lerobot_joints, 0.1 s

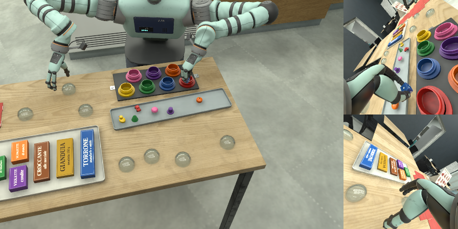R joints 135 94 -97 111 -130 94 -137, 595 -340 931, 0 0 -100, 90 -43 0, 71, tips 13 -3 105, 18 81 106, 4 81 105. L joints 125 90 -87 135 101 -64 62, 493 153 875, 0 1 -100, -82 57 1, 8, tips 13 -25 104, 13 -54 105, 6 -37 57. Torso joints 74. Base. Camera 1514 69 1822, -65 2 -76, -1 100 3
{"right_j1.pos": 134.5, "right_j2.pos": 94.0, "right_j3.pos": -97.0, "right_j4.pos": 110.8, "right_j5.pos": -130.4, "right_j6.pos": 93.6, "right_j7.pos": -136.8, "right_grip.pos": 88, "right_thumb_x.pos": 13.0, "right_thumb_y.pos": -2.8, "right_thumb_z.pos": 104.7, "right_index_x.pos": 18.0, "right_index_y.pos": 81.3, "right_index_z.pos": 105.8, "right_middle_x.pos": 3.5, "right_middle_y.pos": 80.9, "right_middle_z.pos": 105.2, "left_j1.pos": 125.1, "left_j2.pos": 89.6, "left_j3.pos": -87.4, "left_j4.pos": 134.9, "left_j5.pos": 101.2, "left_j6.pos": -63.9, "left_j7.pos": 62.2, "left_grip.pos": 10, "left_thumb_x.pos": 12.8, "left_thumb_y.pos": -24.7, "left_thumb_z.pos": 104.4, "left_index_x.pos": 12.7, "left_index_y.pos": -53.5, "left_index_z.pos": 105.4, "left_middle_x.pos": 5.6, "left_middle_y.pos": -37.0, "left_middle_z.pos": 56.6, "t1.pos": 73.5, "forward.pos": 0.0, "left.pos": 0.0, "turn_left.pos": 0.0}

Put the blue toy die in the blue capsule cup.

{"right_j1.pos": 134.6, "right_j2.pos": 94.1, "right_j3.pos": -96.9, "right_j4.pos": 110.9, "right_j5.pos": -130.3, "right_j6.pos": 93.6, "right_j7.pos": -136.8, "right_grip.pos": 88, "right_thumb_x.pos": 13.1, "right_thumb_y.pos": -2.8, "right_thumb_z.pos": 104.7, "right_index_x.pos": 18.0, "right_index_y.pos": 81.5, "right_index_z.pos": 105.7, "right_middle_x.pos": 3.6, "right_middle_y.pos": 81.1, "right_middle_z.pos": 105.2, "left_j1.pos": 127.4, "left_j2.pos": 81.5, "left_j3.pos": -87.4, "left_j4.pos": 135.9, "left_j5.pos": 97.8, "left_j6.pos": -66.5, "left_j7.pos": 73.9, "left_grip.pos": 0, "left_thumb_x.pos": 13.6, "left_thumb_y.pos": -28.6, "left_thumb_z.pos": 103.5, "left_index_x.pos": 13.2, "left_index_y.pos": -48.7, "left_index_z.pos": 104.3, "left_middle_x.pos": 5.5, "left_middle_y.pos": -36.9, "left_middle_z.pos": 56.8, "t1.pos": 73.3, "forward.pos": 0.0, "left.pos": 0.0, "turn_left.pos": 0.0}
